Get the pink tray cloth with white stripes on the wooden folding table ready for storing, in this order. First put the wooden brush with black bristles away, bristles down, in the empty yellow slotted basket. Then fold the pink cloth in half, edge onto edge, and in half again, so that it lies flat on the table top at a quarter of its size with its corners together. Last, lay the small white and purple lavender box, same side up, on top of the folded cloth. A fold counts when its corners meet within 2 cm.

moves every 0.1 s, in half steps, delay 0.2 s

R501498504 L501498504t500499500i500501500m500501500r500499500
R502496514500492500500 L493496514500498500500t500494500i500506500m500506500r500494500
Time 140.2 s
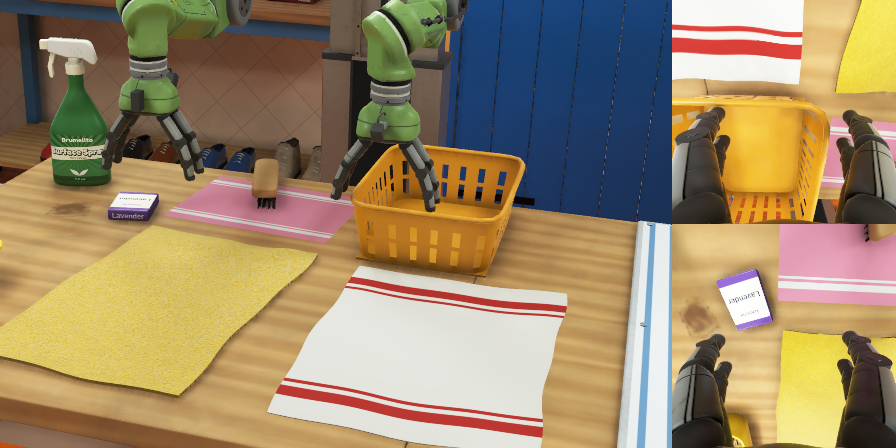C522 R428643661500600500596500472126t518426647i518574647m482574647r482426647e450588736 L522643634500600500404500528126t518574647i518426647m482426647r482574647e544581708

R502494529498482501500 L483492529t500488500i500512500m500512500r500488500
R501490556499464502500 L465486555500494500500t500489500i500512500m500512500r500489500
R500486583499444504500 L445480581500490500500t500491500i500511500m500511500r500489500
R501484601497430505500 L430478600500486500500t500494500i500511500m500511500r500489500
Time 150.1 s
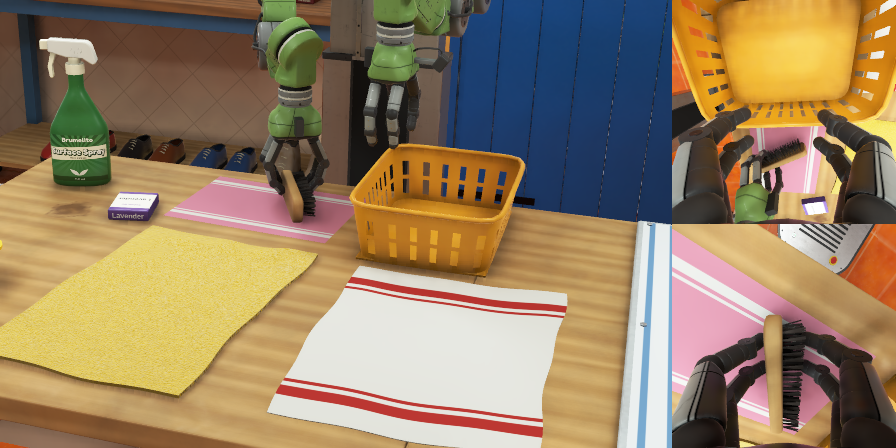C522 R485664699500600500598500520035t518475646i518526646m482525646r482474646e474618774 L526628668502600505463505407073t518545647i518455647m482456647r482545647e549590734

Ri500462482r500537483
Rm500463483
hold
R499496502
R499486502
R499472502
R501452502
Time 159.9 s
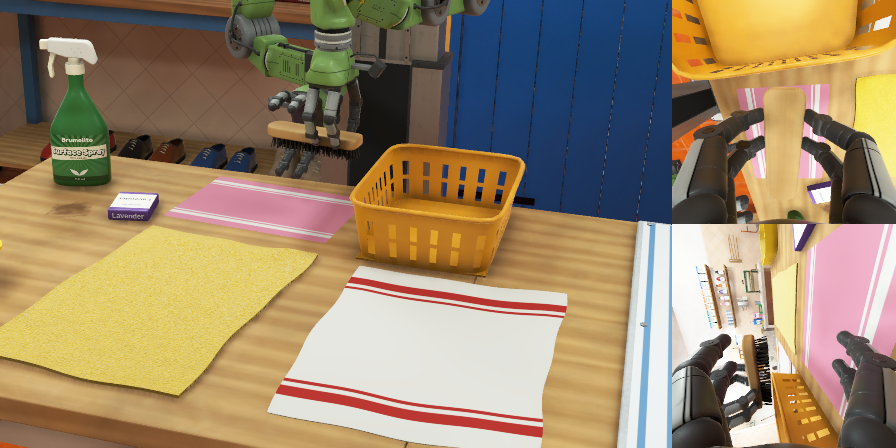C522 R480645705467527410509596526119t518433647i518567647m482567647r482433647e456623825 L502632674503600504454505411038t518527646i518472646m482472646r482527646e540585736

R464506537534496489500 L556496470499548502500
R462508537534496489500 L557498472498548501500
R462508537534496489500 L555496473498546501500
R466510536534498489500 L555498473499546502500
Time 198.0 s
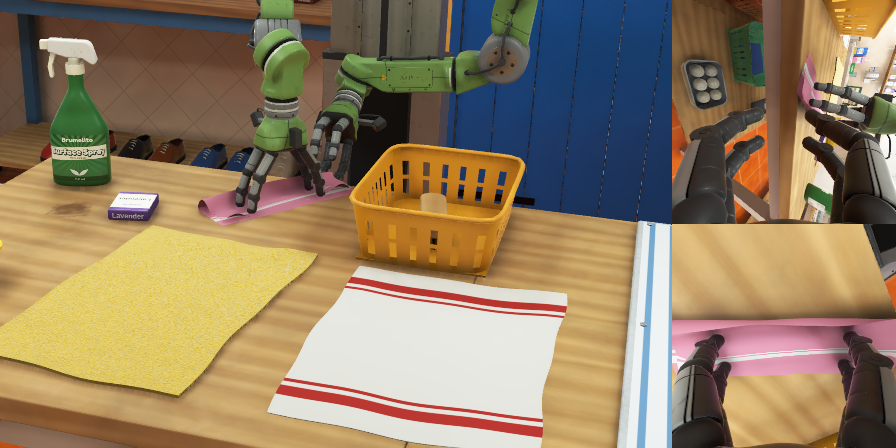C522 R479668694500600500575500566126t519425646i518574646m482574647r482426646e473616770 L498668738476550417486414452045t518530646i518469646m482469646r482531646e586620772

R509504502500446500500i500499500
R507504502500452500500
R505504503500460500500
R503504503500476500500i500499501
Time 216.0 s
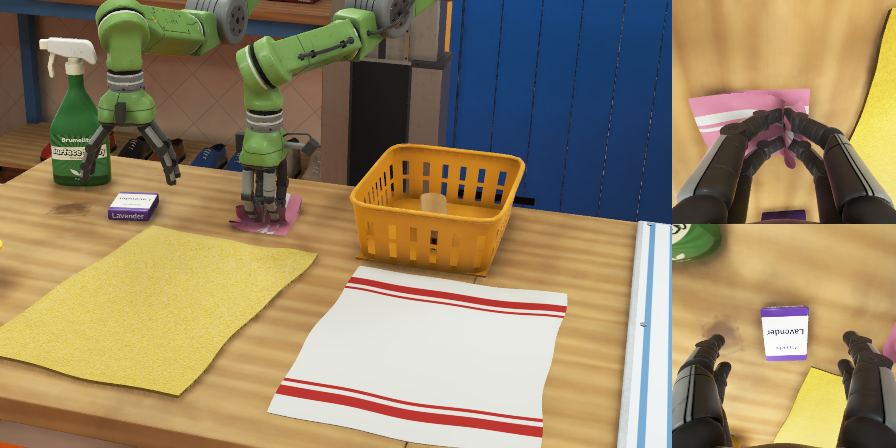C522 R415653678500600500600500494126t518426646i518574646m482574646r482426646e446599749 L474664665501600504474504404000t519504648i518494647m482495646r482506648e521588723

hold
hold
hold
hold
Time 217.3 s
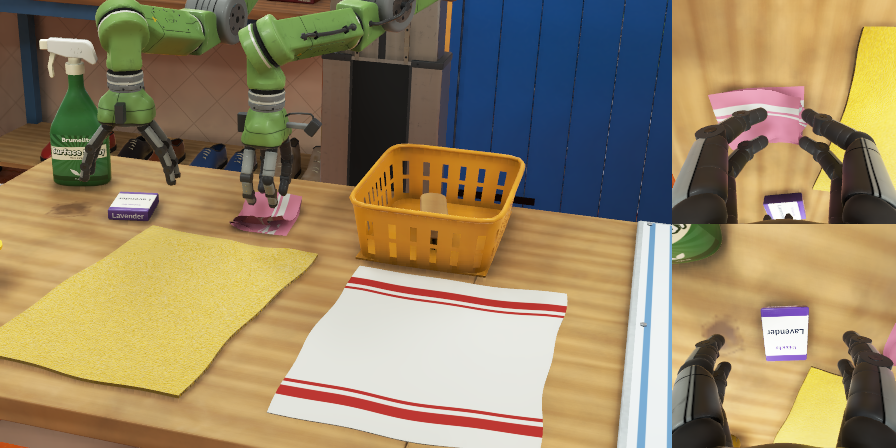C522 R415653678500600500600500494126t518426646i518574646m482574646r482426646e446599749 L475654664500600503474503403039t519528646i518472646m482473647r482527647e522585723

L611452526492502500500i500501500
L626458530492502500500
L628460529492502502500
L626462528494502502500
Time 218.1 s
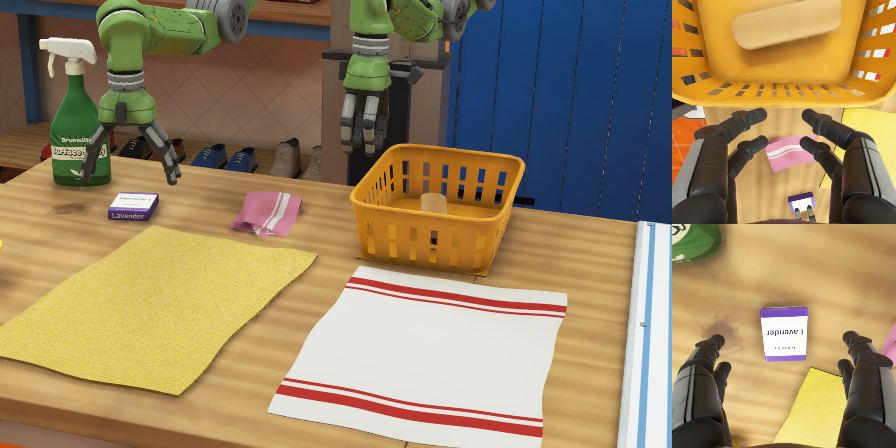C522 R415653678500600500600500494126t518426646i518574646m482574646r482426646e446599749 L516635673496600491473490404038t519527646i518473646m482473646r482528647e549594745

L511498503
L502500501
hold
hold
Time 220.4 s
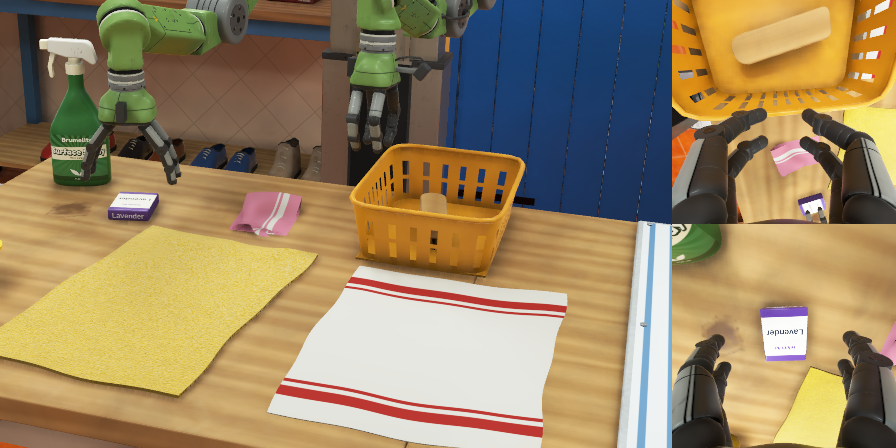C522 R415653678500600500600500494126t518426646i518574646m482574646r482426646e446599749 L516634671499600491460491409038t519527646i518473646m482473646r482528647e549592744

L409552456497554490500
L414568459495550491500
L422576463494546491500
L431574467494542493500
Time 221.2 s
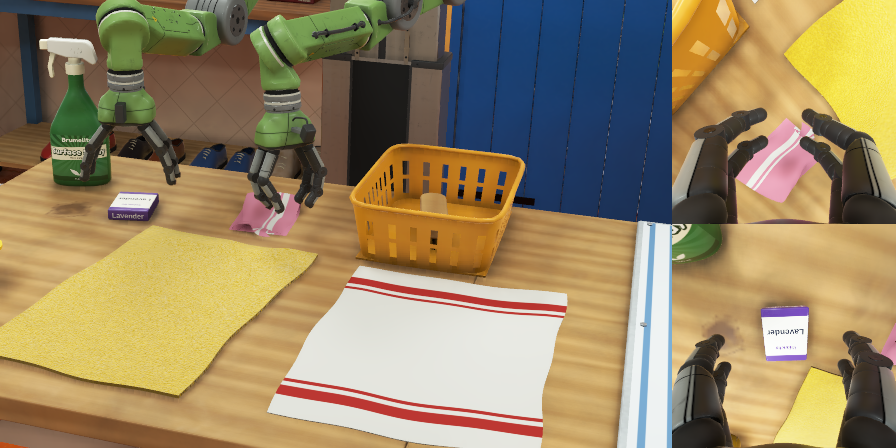C522 R415653678500600500600500494126t518426646i518574646m482574646r482426646e446599749 L483656654508599488412502452038t519527646i518473646m482473646r482528647e524584724

hold
hold
hold
hold
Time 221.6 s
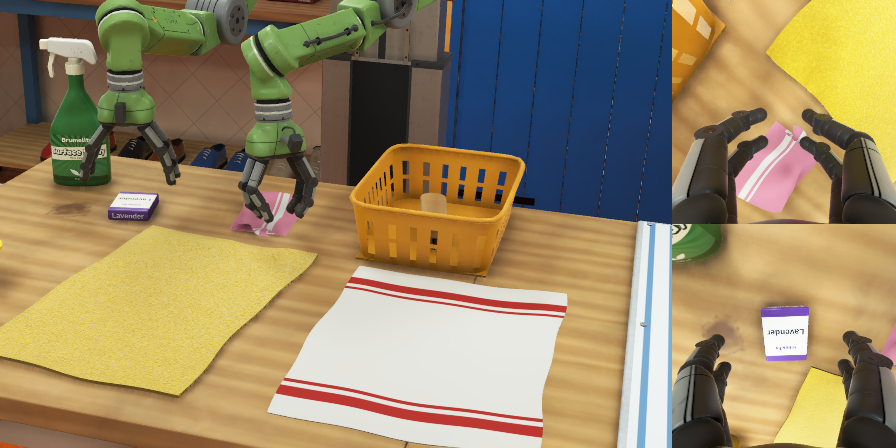C522 R415653678500600500600500494126t518426646i518574646m482574646r482426646e446599749 L480659653507599487410501457038t519527646i518473646m482473646r482528647e522584722

L502500501
L504500501
L504498501
hold
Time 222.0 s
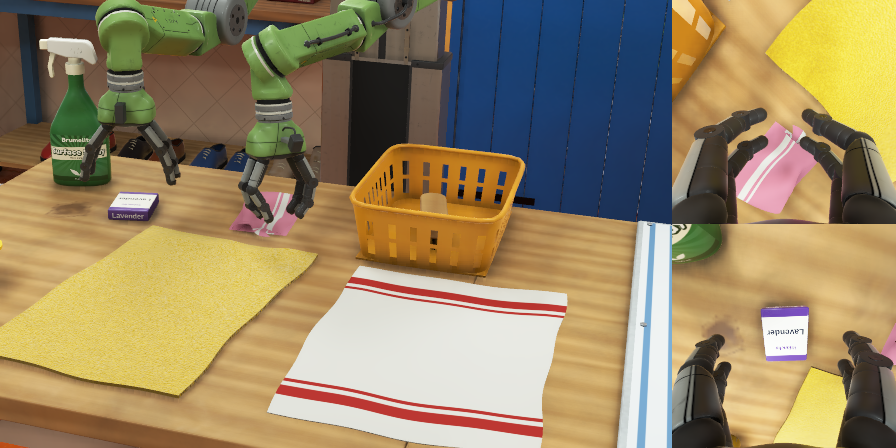C522 R415653678500600500600500494126t518426646i518574646m482574646r482426646e446599749 L480659653507599486410501457038t519527646i518473646m482473646r482528647e523584722

hold
L503504503497500497500t500495500i500505500m500505500r500495500
L502510501496500495500t500490500i500510500m500510500r500489500
L500516500497500490500t500495499i500507499m500508498r500492498
L499520498497498488500t500499500i500501500m500501500r500499500
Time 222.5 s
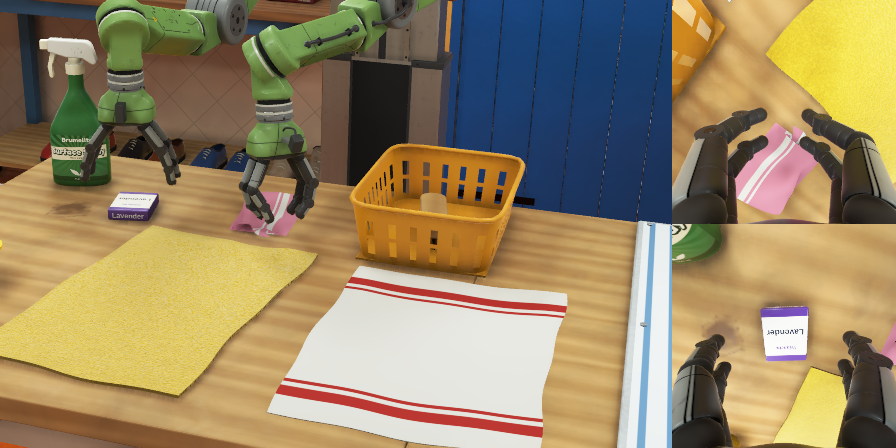C522 R415653678500600500600500494126t518426646i518574646m482574646r482426646e446599749 L481659653508599486410501457036t519526646i518474646m482474646r482527647e522584722

L500518500495500489500t500497500i500503500m500503500r500497500
L503516503t500494499i500508498m500508498r500492498e488502495
L504512505498500499500t500486495i500521492m500521492r500479492e496508499
L505512505t500499501i500501501m500500501r500499501e499508496
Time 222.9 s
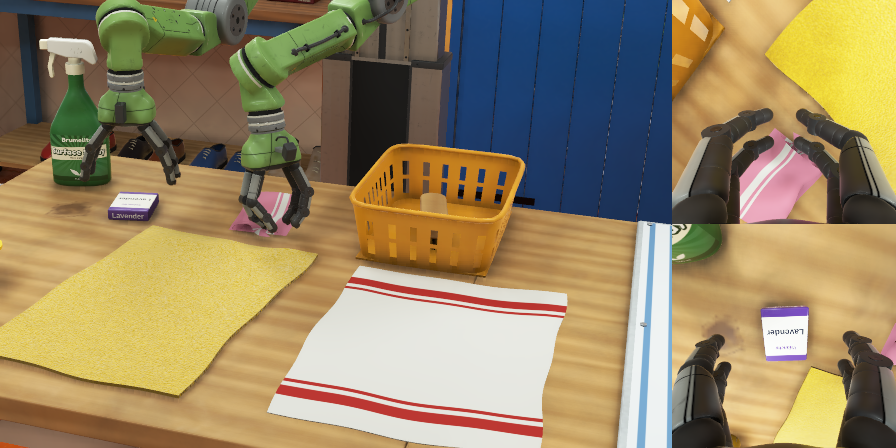C522 R415653678500600500600500494126t518426646i518574646m482574646r482426646e446599749 L480663652515598484410507456024t519520646i518480646m482481646r482520646e518581720

Re499488496 L505508503t500497499i500504499m500504499r500496499e496502493
L505506503500500500500t500506503i500490504m500491504r500509504e496498493
Le496496495
hold
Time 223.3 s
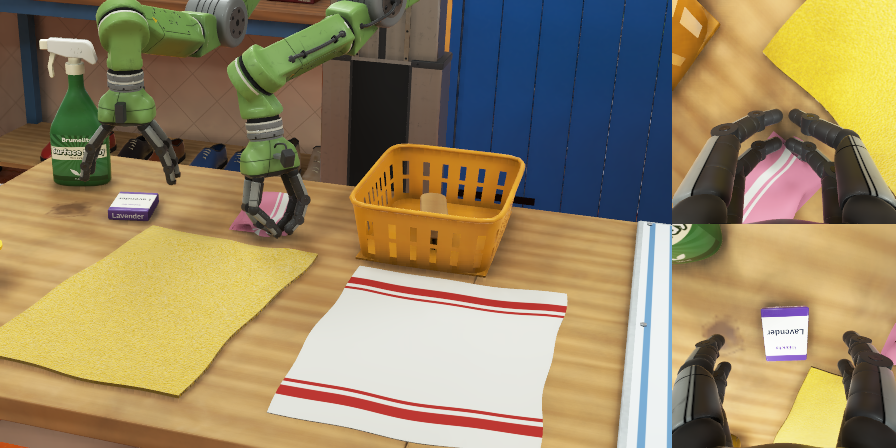C522 R415653678500600500600500494126t518426646i518574646m482574646r482426646e446600749 L480666652516597483410507456007t519513645i518490644m482490644r482510644e518583720

Lm500497501r500505502
Lr500506502
hold
Lr500507503
Lr500507503
Lt500499500
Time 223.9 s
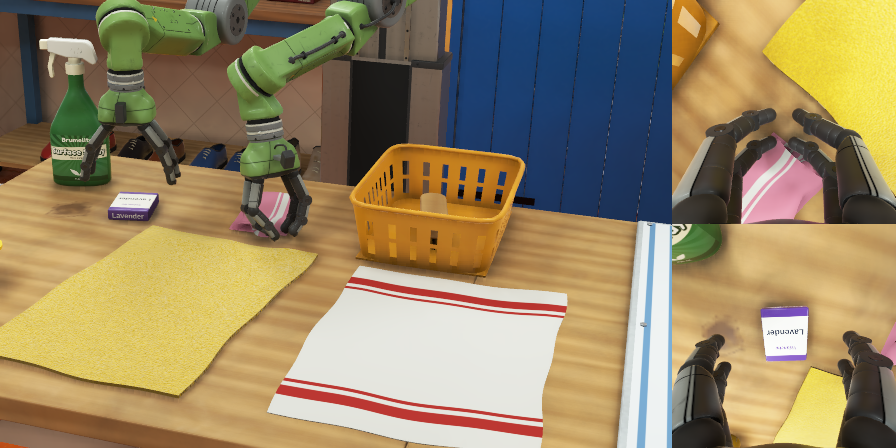C522 R415653678500600500600500494126t518426646i518574646m482574646r482426646e446599749 L480666652516597483410507456017t519516647i518483646m482484646r482514645e517583720

L505500505t500495500i500504501m500505500r500498502
L507500504r500497501
L510502506t500495500i500505500m500505500r500496501
L512502507t500495500i500506500m500505500r500495500
L513502509t500495500i500506500m500505500r500495500
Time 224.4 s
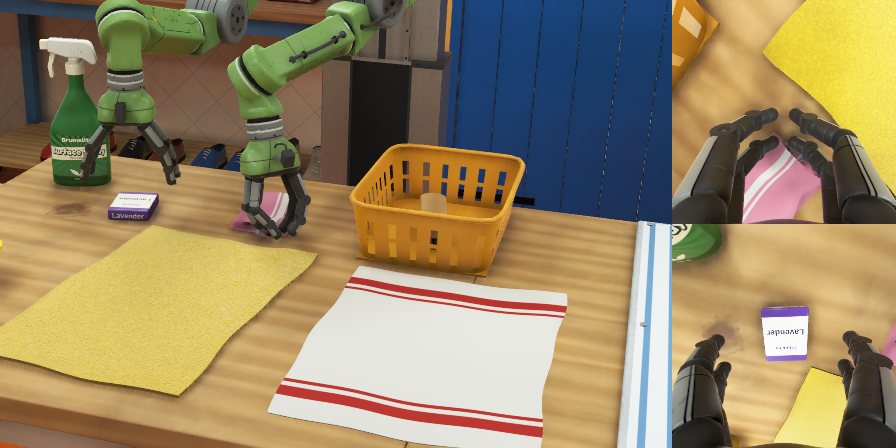C522 R415653678500600500600500494126t518426646i518574646m482574646r482426646e446599749 L480666652516597483410507456009t519512647i518486647m482488647r482512647e518583720

L512502507t500495500i500506500m500505500r500495500
Lt500495500i500506500m500505500r500495500
Lt500495500i500506500m500505500r500496501
Lt500494499i500507499m500506499r500495500
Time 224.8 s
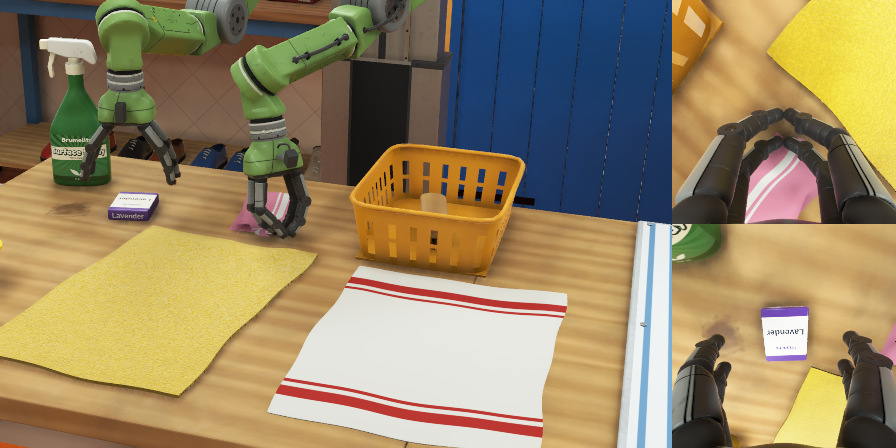C522 R415653678500600500600500494126t518426646i518574646m482574646r482426646e446599749 L481666652516597483410507456000t519506647i518492647m482492647r482507646e519585722

Li500507498m500507499r500494499
Lt500494497i500510496m500508497r500493497
Lt500490495i500515493m500513494r500488494
Lt500487494i500519490m500517491r500484492
L505502505
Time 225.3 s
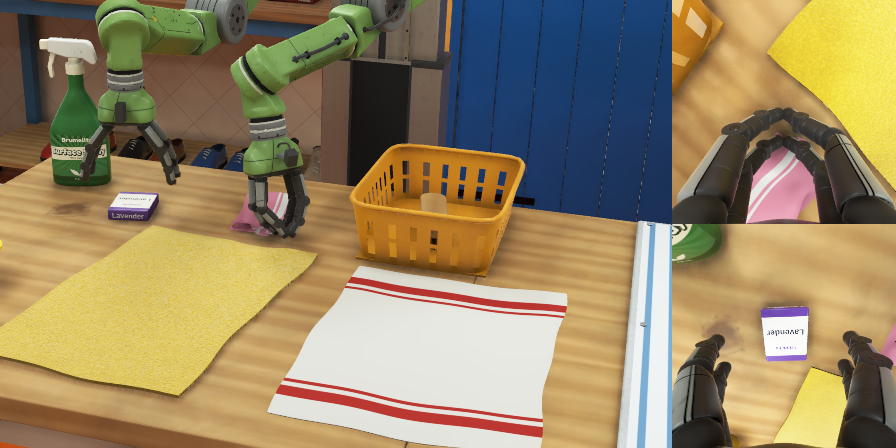C522 R415653678500600500600500494126t518426646i518574646m482574646r482426646e446599749 L481666652516597483410507456000t519505648i518493649m482494648r482505647e519585721

Li500519491m500517492
hold
hold
hold
hold
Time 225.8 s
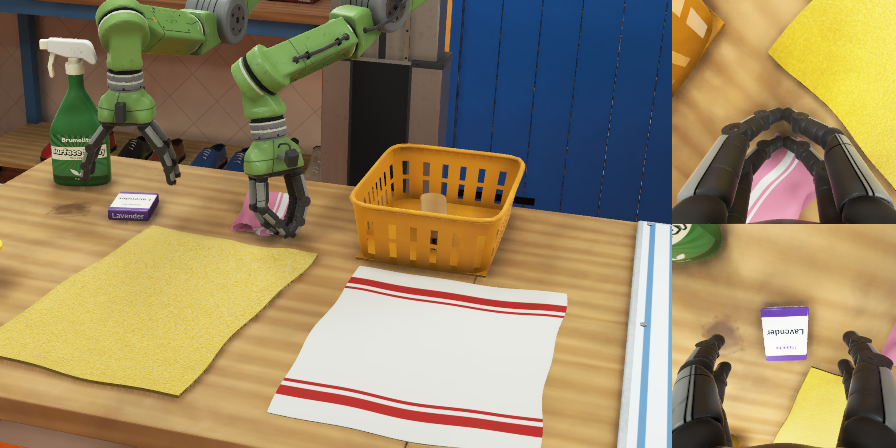C522 R415653678500600500600500494126t518426646i518574646m482574646r482426646e446599749 L482666653516597483410507456000t519504648i518493648m482494648r482505647e519585722

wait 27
L505498503t499490495i500517492m500515493r500487494
L505492503t499499497i500506495m500505496r500496497
L501488502t500510499i500493498m500492499r500509499
L497484503t500514499i500488498m500487499r500513499
L493488504i500488500r500512500
L491496506
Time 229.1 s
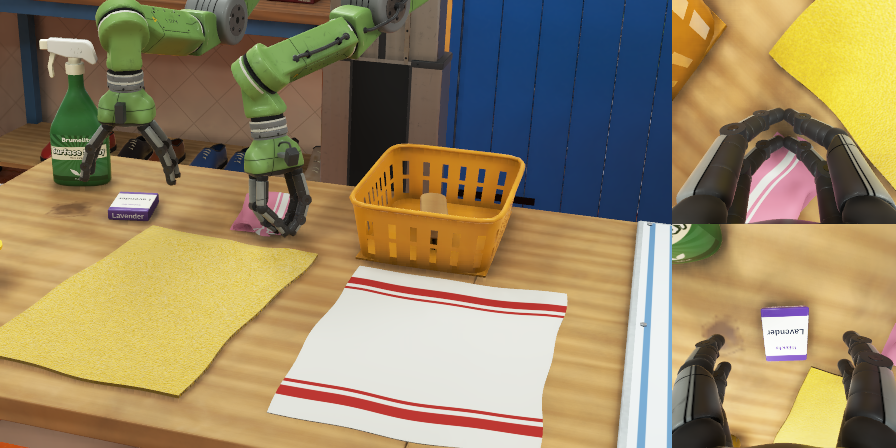C522 R415653678500600500600500494126t518426646i518574646m482574646r482426646e446599749 L482665652516597483410507456000t518507646i518493647m482493647r482507646e519585722

L493502506
L495504504
L501508504
L502506501
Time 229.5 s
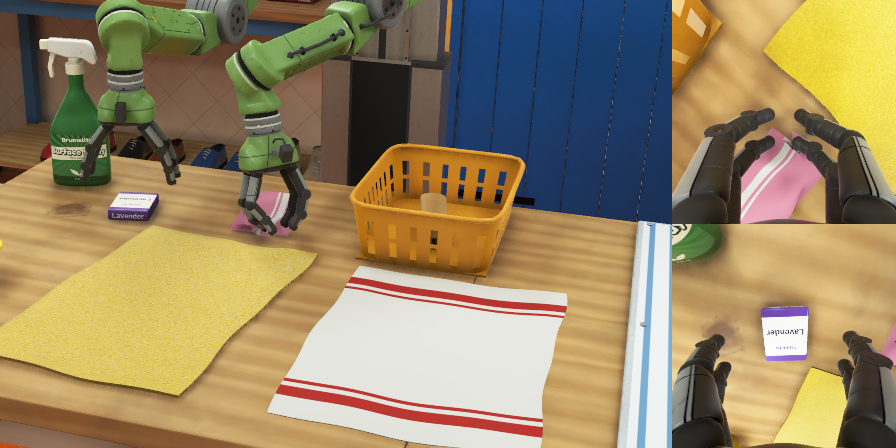C522 R415653678500600500600500494126t518426646i518574646m482574646r482426646e446599749 L479664653516597483410507456021t518519646i518481646m482482647r482518646e518583721

L505508503
L505504503
Lr500502501
hold
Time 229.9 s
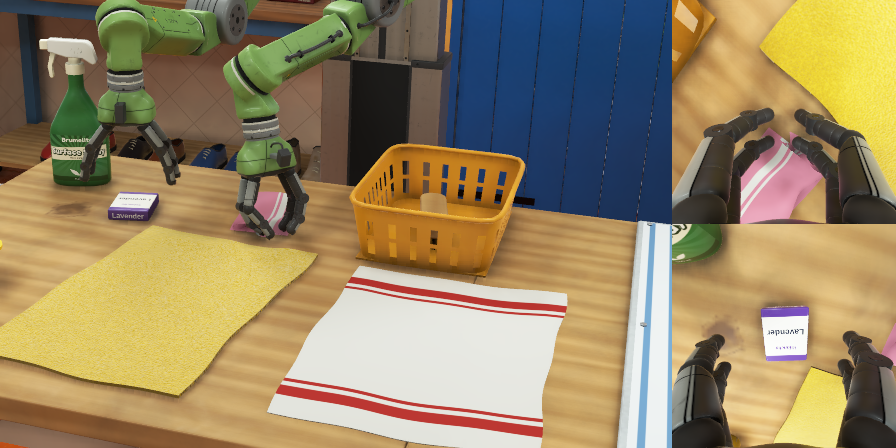C522 R415653678500600500600500494126t518426646i518574646m482574646r482426646e446599749 L479666653516597483410507456021t518519646i518481647m482481647r482518646e517582720

hold
L510506506497500505500t500498500i500503500m500503500r500500501
L513506509493500512500t500496500i500505500m500505500r500498501
L517506510t500496500m500505500r500498501
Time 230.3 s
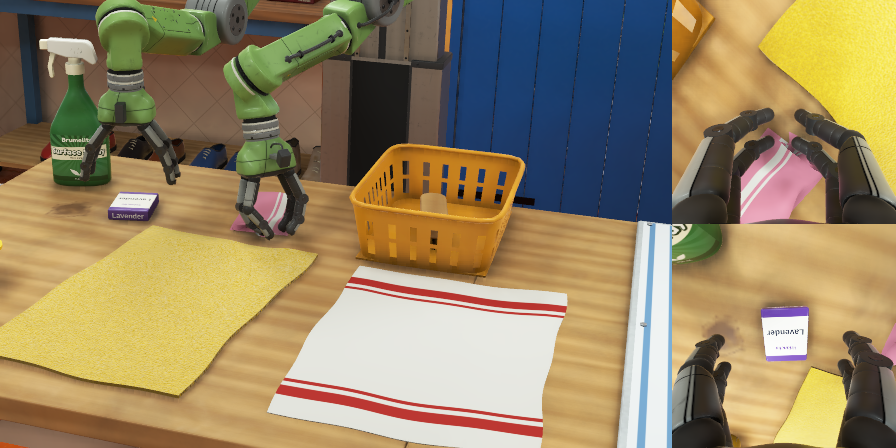C522 R415653678500600500600500494126t518426646i518574646m482574646r482426646e446599749 L478666653515597483410506456021t518519646i518481647m482481647r482517646e517582720

L517506510t500496500i500505500m500505500r500497501
L513504509500500500500t500496500i500505500m500504500r500496500
L513504509t500496500i500505500m500504500r500496500
L512504507t500496500i500505500m500504500r500496500
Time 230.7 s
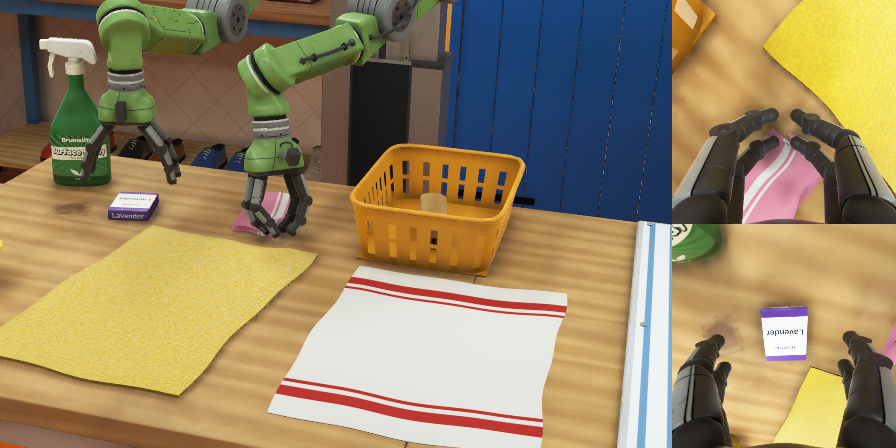C522 R415653678500600500600500494126t518426646i518574646m482574646r482426646e446599749 L480666653510597480410500456011t518514646i518487647m482488646r482515646e522590725

L512504507t500496500i500505500m500504500r500496500
Lt500496500i500505500m500504501r500496501
L510504506t500496501i500505500m500504501r500496501
Lt500495500i500506499m500504500r500496500
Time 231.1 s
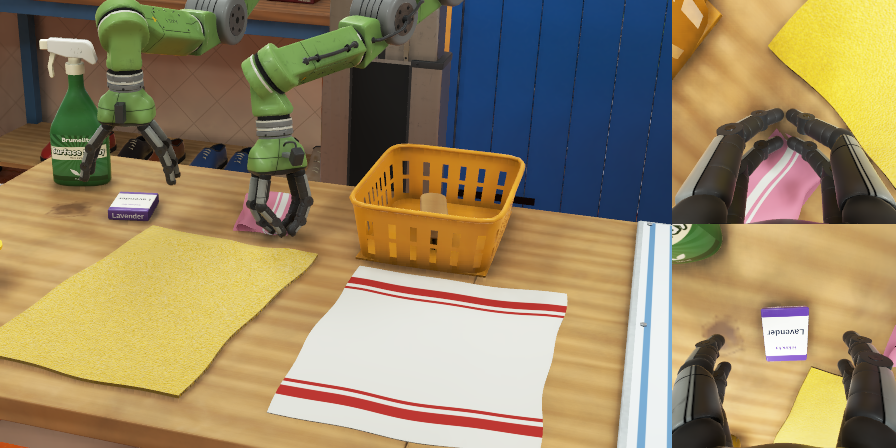C522 R415653678500600500600500494126t518426646i518574646m482574646r482426646e446599749 L482666654510597480410500456000t518508646i518493647m482493646r482511646e524592726

L505504505t500494500i500506500m500505500r500495500
Lt500493499i500506499m500505500r500494500
hold
Lr500493499
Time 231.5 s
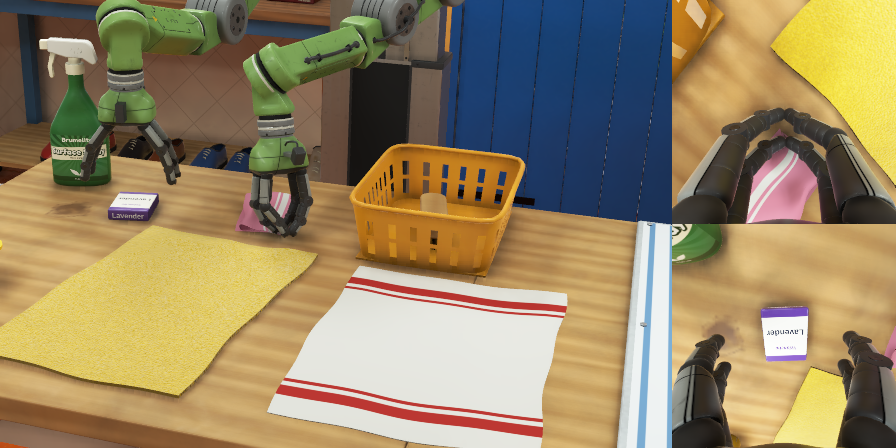C522 R415653678500600500600500494126t518426646i518574646m482574646r482426646e446599749 L482666654510597480410500456000t518506648i518494649m482496647r482508647e524592727

Li500508497m500504498r500496498
Lt500491495i500513494m500510495r500490495
Lt500487494i500518491m500515493r500486493
Lt500486493i500520490m500517492r500484492
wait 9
L505500505t500489494i500517491m500514493r500486493
L505496505t500499497i500505495m500502497r500496497
L505490503t500511499i500492498m500489499r500507499
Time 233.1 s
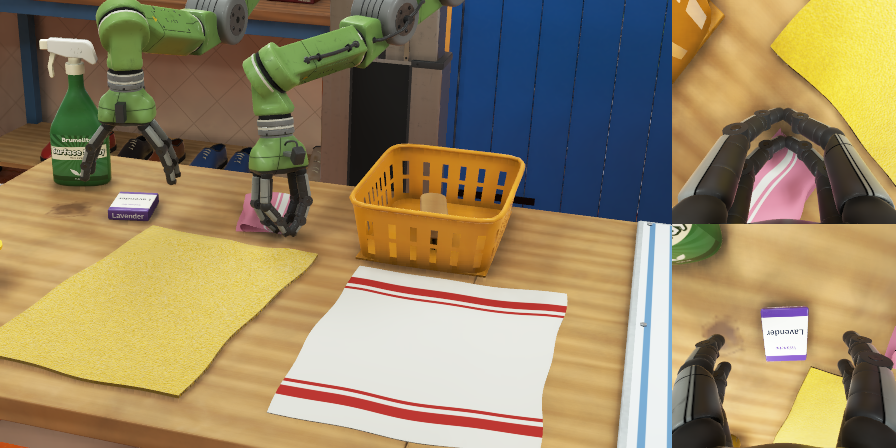C522 R415653678500600500600500494126t518426646i518574646m482574646r482426646e446599749 L482666654510597480410500456000t518504648i518494649m482497647r482507647e524592727

L505484503t500514499i500487498m500485499r500511499
L503478503i500488500r500511500
L503474503
L502470501
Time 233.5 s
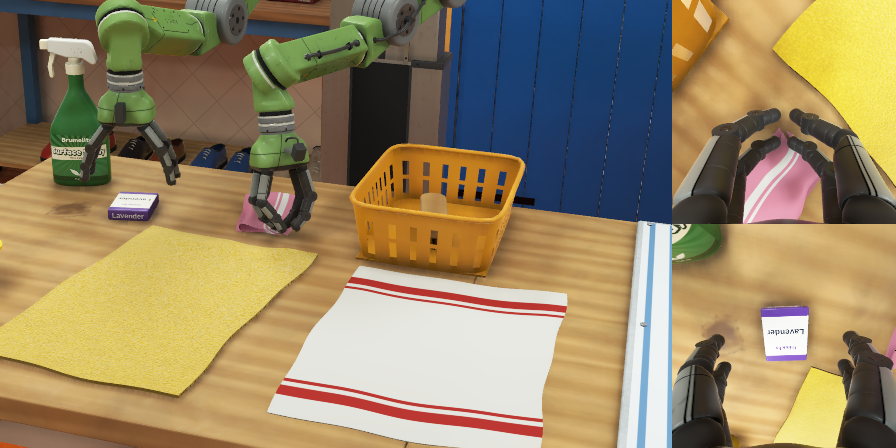C522 R415653678500600500600500494126t518426646i518574646m482574646r482426646e446599749 L482664655510597480410500456014t518516647i518486646m482486646r482514646e524592727

L502474501
L502482501
hold
hold
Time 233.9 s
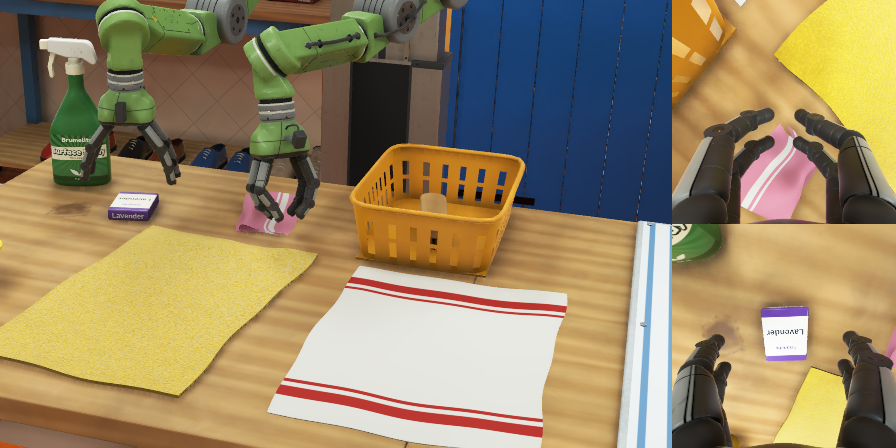C522 R415653678500600500600500494126t518426646i518574646m482574646r482426646e446599749 L482659655510597480410500456021t518519646i518481646m482481646r482519646e525591728

hold
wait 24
L503500503500512500500t500495500i500505500m500504500r500496500
L501500504501526502500
L499502504503544503500i500504500m500504500r500496500
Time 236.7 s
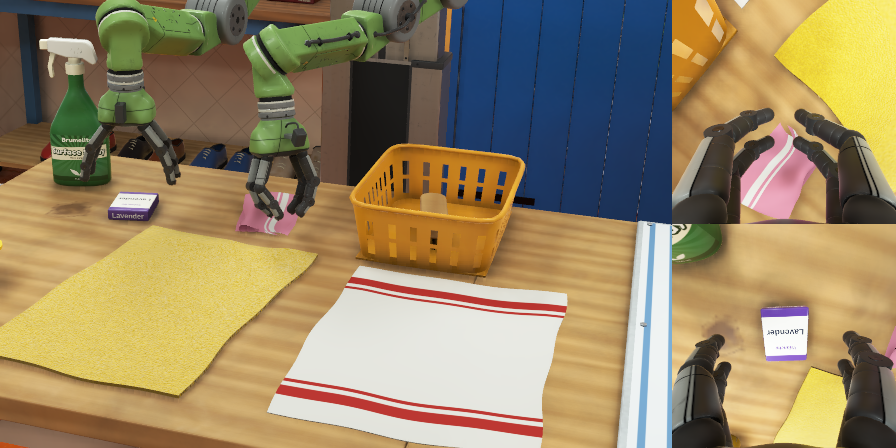C522 R415653678500600500600500494126t518426646i518574646m482574646r482426646e446599749 L482659655510597480410500456021t518519646i518481647m482481646r482519646e525591728

L497502503503560503500t500497499i500505498m500505498r500495498
L497504503503574503500t500500501i500501500m500501500r500499500
L495504505503580503500t500501501
L495504505503580503500t500501500i500498501r500501501
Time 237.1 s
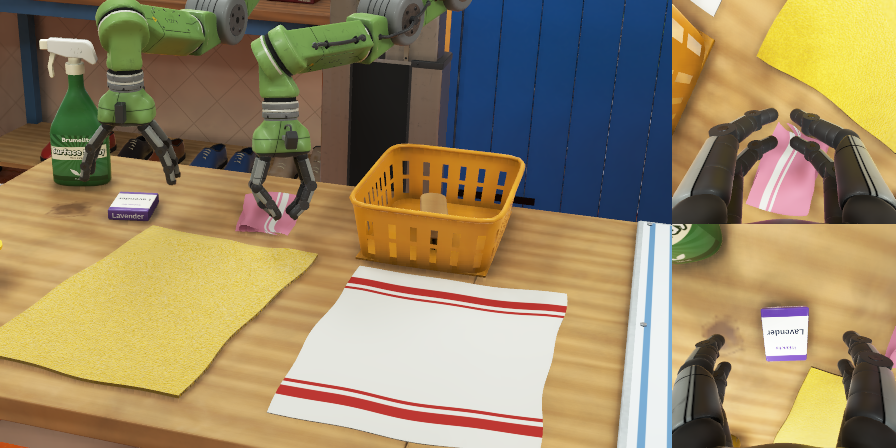C522 R415653678500600500600500494126t518426646i518574646m482574646r482426646e446599749 L481659655503598480401500483011t518514646i518486646m482486646r482515646e527593729

L497504503503580503500e512492491
L497506503501576504500
L495504504502570506500
L497504503503554503500
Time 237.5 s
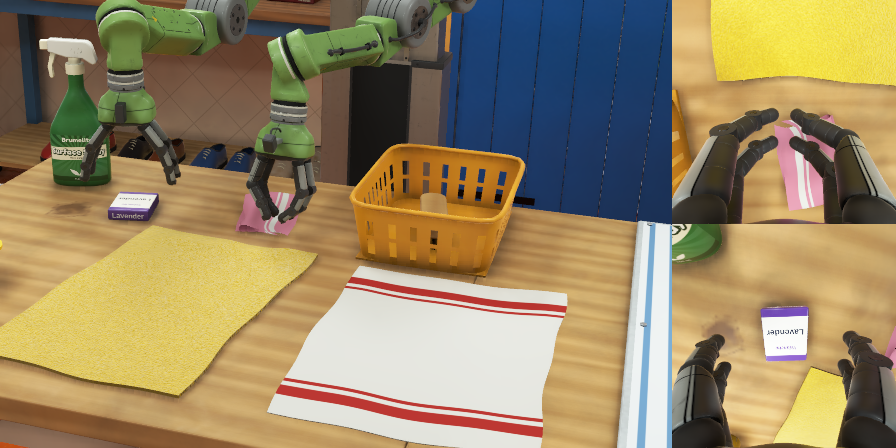C522 R415653678500600500600500494126t518426646i518574646m482574646r482426646e446599749 L480661656491598484408498539012t518514646i518486646m482486646r482515646e530593729

L499498502502538501500
L501498502501520502500
hold
hold
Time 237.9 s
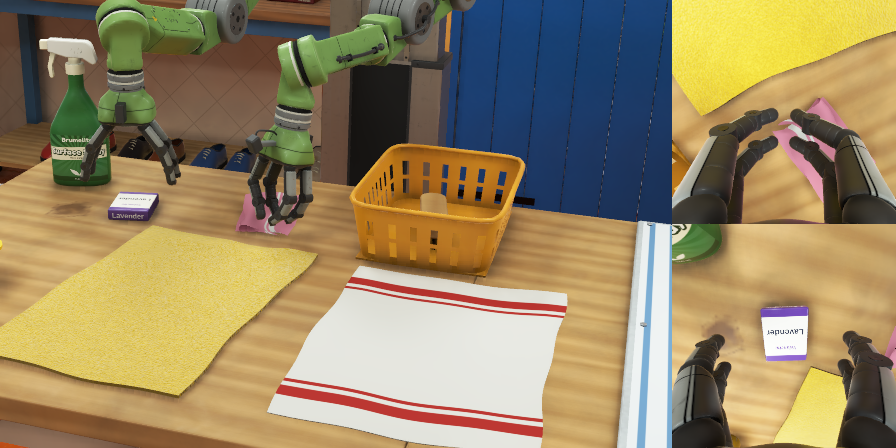C522 R415653678500600500600500494126t518426646i518574646m482574646r482426646e446599749 L478661656483598490430495571012t518514646i518486647m482486646r482515646e531591726

hold
hold
L503506503
L501514504
L501520504
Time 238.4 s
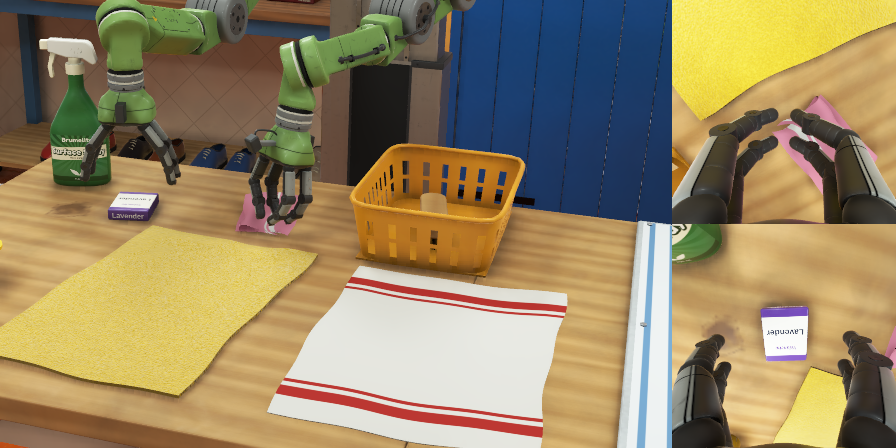C522 R415653678500600500600500494126t518426646i518574646m482574646r482426646e446599749 L478661656482598491433495574012t518514646i518486647m482486646r482515646e532592726

L501520504
L503516503
L503512503
hold
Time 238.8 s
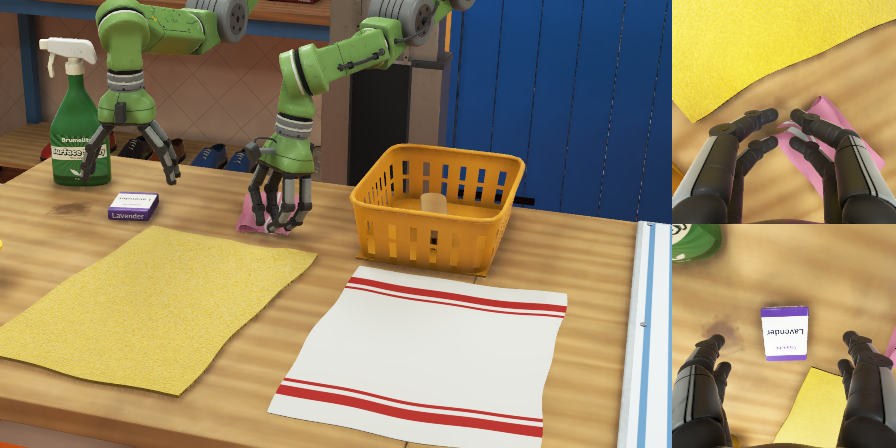C522 R415653678500600500600500494126t518426646i518574646m482574646r482426646e446599749 L478665656482598491432494574012t518514646i518486647m482486646r482515646e531593726

Lm500499501
hold
hold
L502504501t500498500i500503500m500501501r500498500
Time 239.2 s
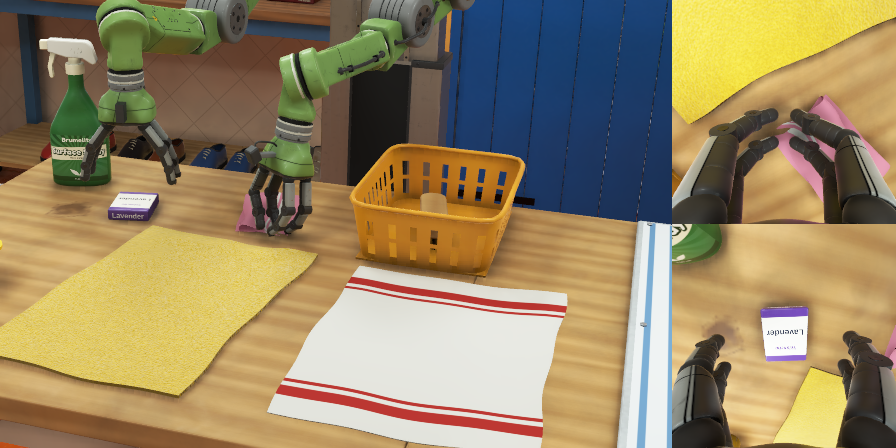C522 R415653678500600500600500494126t518426646i518574646m482574646r482426646e446599749 L478666656482598491432495574012t518514646i518486647m482486646r482515646e531593726

L502504499t500496500i500505500m500503501r500496500
L503504497i500505500m500503501r500496500
L503504497t500496500i500505500m500504501r500495500
L503504497t500496500i500505500m500504500r500495500
L502504499500500500500t500496500i500505500m500504500
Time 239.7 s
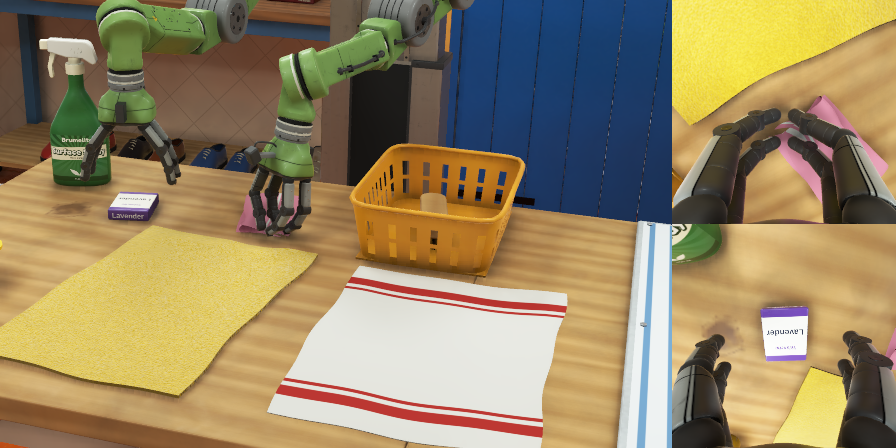C522 R415653678500600500600500494126t518426646i518574646m482574646r482426646e446599749 L478666656482598491432495574005t518511646i518489647m482490646r482512646e531592725

Lt500496500i500505500m500504500r500496500
Lt500496500i500506499r500496500
Lt500495500i500507499m500504500r500496500
Lt500494500i500506499m500505500r500495500
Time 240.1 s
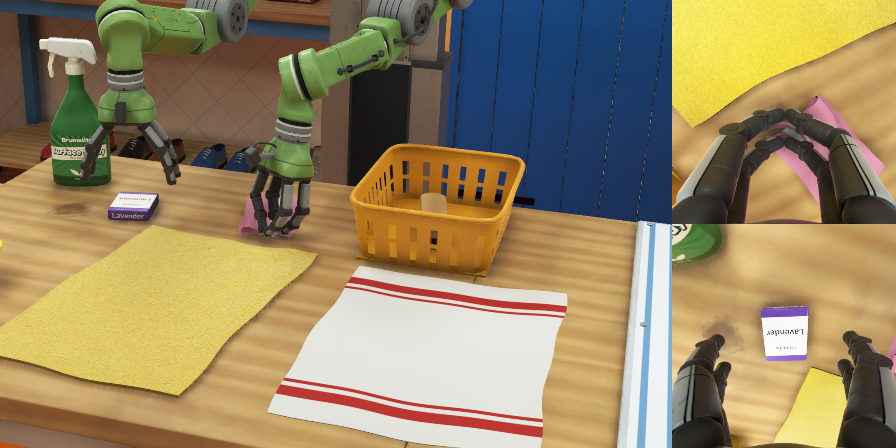C522 R415653678500600500600500494126t518426646i518574646m482574646r482426646e446599749 L478666655483598491432495573000t518507647i518494648m482494646r482508646e531592725

Lt500493499m500505500r500495500
Lm500505500r500494500
Lt500493496i500511495m500506497r500494497
Lt500490495i500516493m500511494r500489494
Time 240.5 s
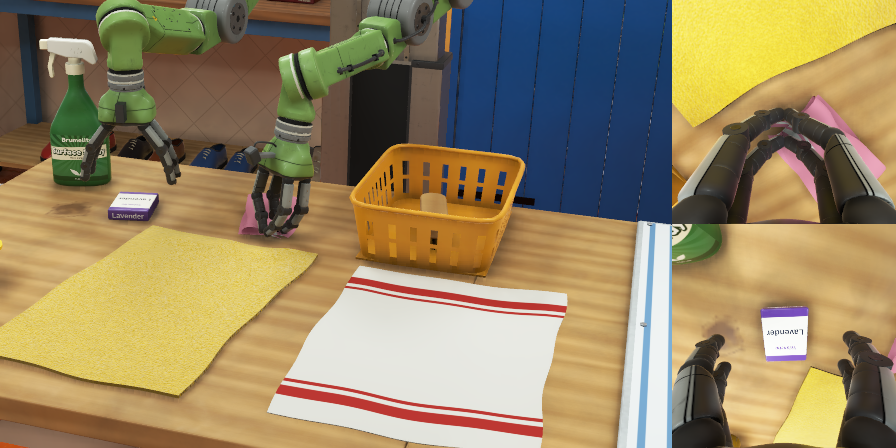C522 R415653678500600500600500494126t518426646i518574646m482574646r482426646e446599749 L478666655482598491432495573000t518505649i518493649m482495648r482506648e531592725

L503506503t500493496i500513494m500508495r500492495
L503500503t500502498i500502497m500499498r500501498
L503492503t500512499i500491498m500489500r500510500
L503486503t500513499i500487498m500486500r500513500
